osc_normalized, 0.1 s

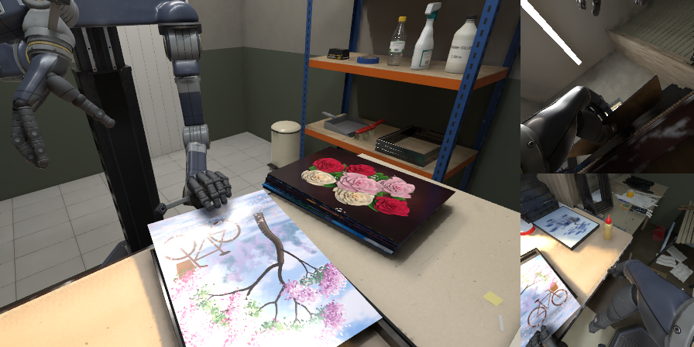R 479 -172 220, 39 33 -86, 26 -93 -24, 96, tips 15 -12 123, 21 106 124, 4 106 125, -13 107 122, -28 104 102. L 581 4 54, 99 -14 -9, -7 14 -99, 14, tips 16 -31 124, 21 -61 125, 3 -60 124, -12 -58 121, -28 -59 108. Camera 1018 -205 396, -70 53 -48, 61 79 -2

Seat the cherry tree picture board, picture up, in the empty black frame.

[0.000, 0.000, 0.000, 0.000, 0.000, 0.000, -1.00, 0.000, 0.000, 0.000, 0.000, 0.000, 0.000, 0.000, 0.000, 0.000, 0.000, 0.000, 0.000, 0.000, 0.000, 0.000, 0.003, 0.002, -0.021, -0.017, 0.110, 0.043, 0.65, 0.000, 0.000, 0.000, 0.000, 0.000, 0.000, 0.000, 0.000, 0.000, 0.000, 0.000, 0.000, 0.000, 0.000, 0.000]
